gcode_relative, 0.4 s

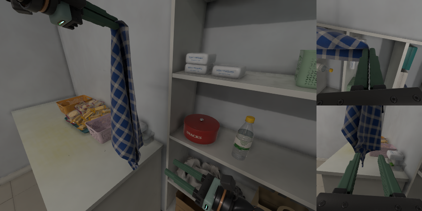R 434 -82 977, 70 72 3, 72 -70 1, 38. L 539 74 1394, 81 -56 -18, 27 9 96, 2. Head -5 24. Camera 132 -8 1336, 91 -8 -41, -9 -100 0

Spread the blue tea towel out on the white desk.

T1 G91 G1 X-6.1 Y46.6 Z3.1 A-0.5 B0.5 C-14.9 S37.8
T2 G91 G1 X0.0 Y-0.1 Z0.0 A0.0 B0.0 C0.0 S4.9
